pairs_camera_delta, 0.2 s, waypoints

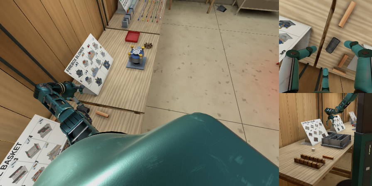R -411 28 795, 6 41 91, -40 85 -35, 96, tips 0 -37 152, 57 33 153, -57 33 152. Base. Camera 853, 0 -52 -86

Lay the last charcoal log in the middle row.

position x=+0 y=+8 z=+14 grip=-1 thumb thumb_x=+0 thumb_y=+0 thumb_z=+0 index index_x=+0 index_y=+0 index_z=+0 middle middle_x=+0 middle_y=+0 middle_z=+0 | base forward=+0 left=+0 turn_left=+0.0
